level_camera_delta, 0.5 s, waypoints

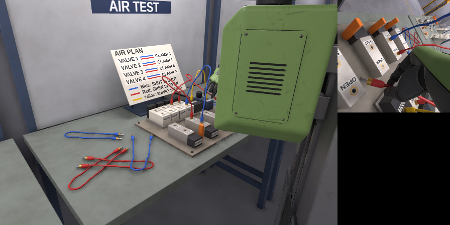R 229 387 1140, -29 95 14, -49 -2 -87, 0, tips 19 38 125, 21 56 126, 6 33 91, -13 81 122. Base. Camera 1361, 0 39 92, 100 0 0

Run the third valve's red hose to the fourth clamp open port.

R481513496491519487500t500502499i500498499m500500500r500500500 B500500500
